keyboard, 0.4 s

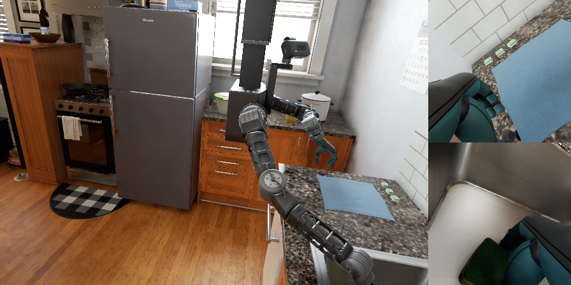R 559 832 562, -7 100 5, 84 9 -54, 49, tips 16 11 125, 21 75 126, 4 74 126, -13 71 122. L 616 610 1237, 0 100 1, -98 0 20, 45, tips 15 -17 124, 21 -77 125, 4 -77 125, -12 -78 122. Base. Camera 1597, 3 40 92, 100 -7 0

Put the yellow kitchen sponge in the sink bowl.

R> a1 f1 x16 thumb 0 -1 0
